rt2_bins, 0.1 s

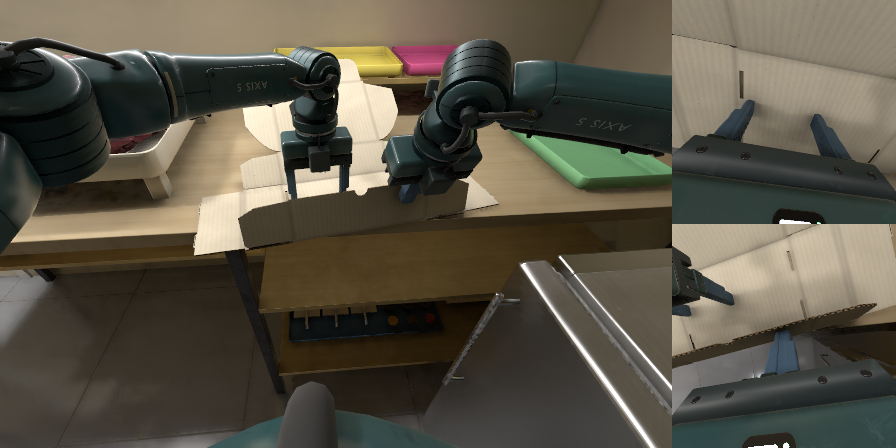R 485 -147 63, 42 5 -91, 11 -99 0, 0. L 559 -6 15, 0 0 -100, 12 -99 0, 80. Base. Head -4 42. Camera 111 -6 343, 74 -5 -67, -7 -100 0

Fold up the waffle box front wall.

0 130 129 127 128 128 128 254 128 128 128 128 128 128 46 128 128 128 128 128
